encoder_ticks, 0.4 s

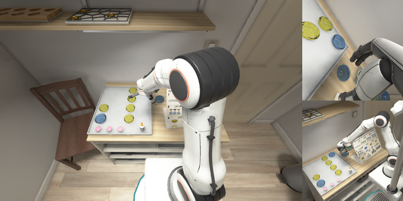R joints -24 19 120 -86 29 71, 620 141 144, 7 -32 -95, 99 14 3, 98, tips 21 7 177, 34 126 178, 9 126 178, -14 57 94, -30 56 85. Torso joints 586. Base. Head 0 50. Camera 18 157 828, 64 0 -77, 0 -100 0
1776,2263,3414,1073,2383,2860,98,21,7,177,34,126,178,9,126,178,-14,57,94,-30,56,85,586,0,0,2048,2047,2622

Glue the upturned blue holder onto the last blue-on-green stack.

1803,2318,3349,1121,2429,2944,98,21,6,177,34,126,178,9,126,178,-14,58,93,-30,56,84,586,0,0,2048,2047,2622
